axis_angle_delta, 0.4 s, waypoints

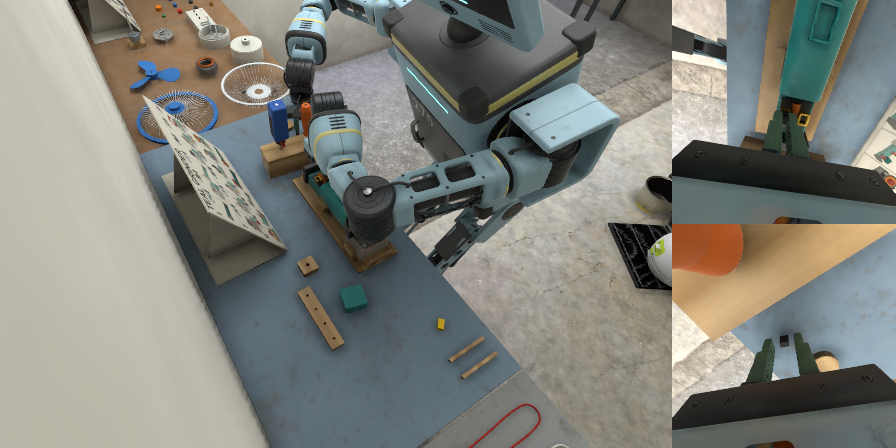R 326 -338 25, 0 0 -100, 96 -26 0, 28. L 341 -110 76, 0 0 -100, 99 13 0, 7. Base. Camera 633 588 861, -25 -54 -81, -92 39 3

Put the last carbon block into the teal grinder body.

right position: 0.0 0.0 0.0
left position: 0.0 0.0 -0.4; rotation: -0.01 0.01 1.00 1.5; gripper: 0.5
